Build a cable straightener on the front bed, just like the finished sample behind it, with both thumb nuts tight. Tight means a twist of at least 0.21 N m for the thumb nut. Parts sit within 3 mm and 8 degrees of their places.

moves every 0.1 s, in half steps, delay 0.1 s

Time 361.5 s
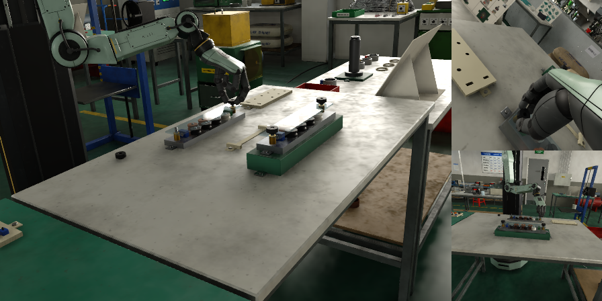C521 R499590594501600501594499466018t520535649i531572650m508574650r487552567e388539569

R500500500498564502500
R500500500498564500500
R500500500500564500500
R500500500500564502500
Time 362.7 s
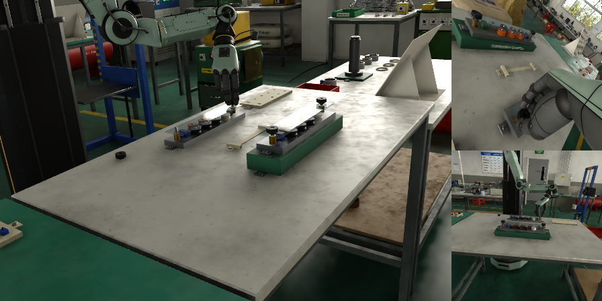C521 R499590593501600500492500400018t520536649i531573650m508574650r487552567e420529586

hold
Rt501507498i500497499m500496498
R500500500t500501500i500499500m500499500
Rt500499500i500501500m500501500
hold
Rt500499500i500501500m500501500
Ri500501500m500501500
Rt500496500i500505500m500504500
Rt500493500i500510500m500509500r500498505
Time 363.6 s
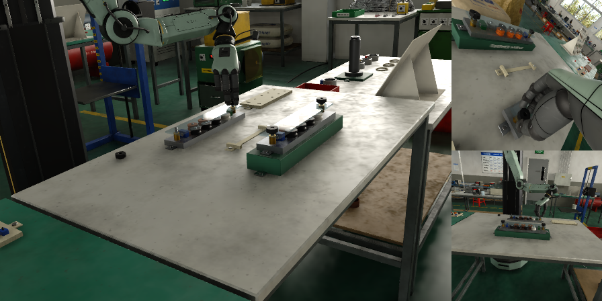C521 R499590593501600500491500400022t519533649i531574650m508576650r487552567e420529586

Rt500493500i500510500m500509500r500499506
Rt500496500r500499506
Rm500502500r500499506
Rr500498505
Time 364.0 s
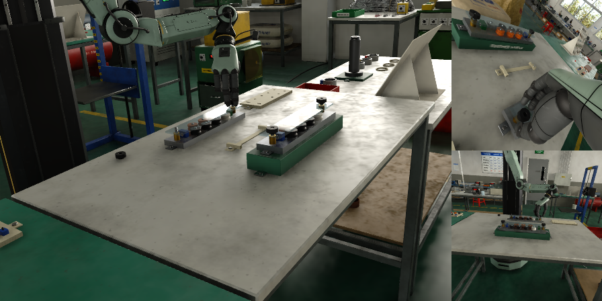C521 R499590593501600500491500400039t519527649i531585650m508585650r487551573e420529586

Rr500498505
hold
R500500500500492500500
R500500500500476500500
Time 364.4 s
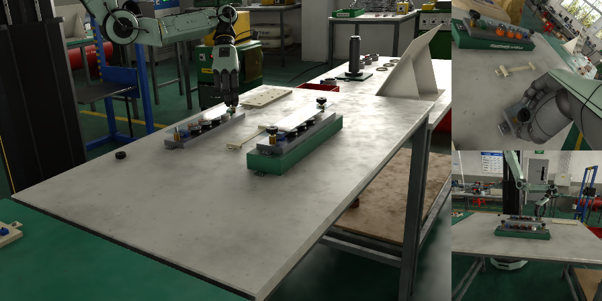C521 R499590593501600500491500400040t519526649i531585650m508586650r487548579e420529586

R498500500500458500500
R498500500500438500500
R500502500500424500500
R500500498500420498500
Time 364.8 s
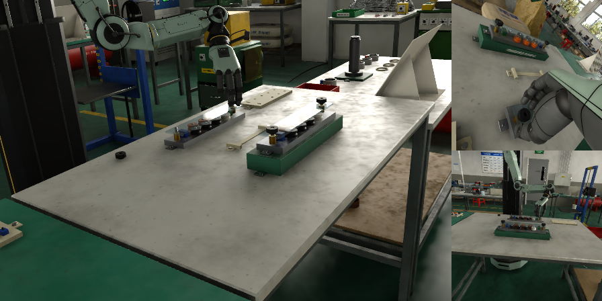C521 R499590593500600500523500403040t519526649i531585650m508586650r487548580e412533583

R500500498502420498500
R498500500502424498500
R498500500500428498500
R500500500500432498500
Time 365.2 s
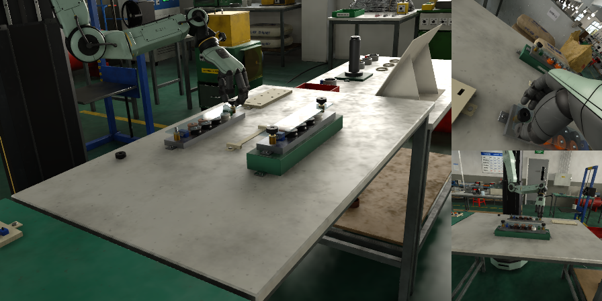C521 R499590594500600500574500433040t519526649i531585650m508586650r487548580e396538574

R500500500502436498500
R500500500502440498500
R500500498502444500500
R500500498502446500500
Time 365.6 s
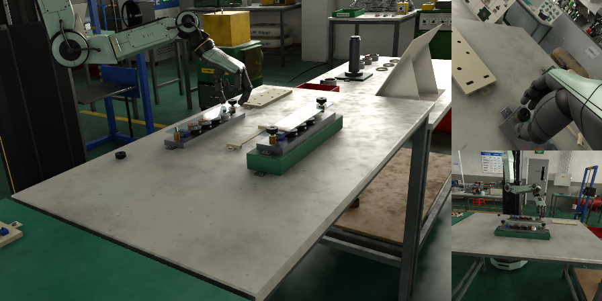C521 R499590594500600500597500477040t519526649i531585650m508586650r487548580e387539568

R502500500502446498500
R500500500500448500500
R500500498500448500500
R500500498502448500500
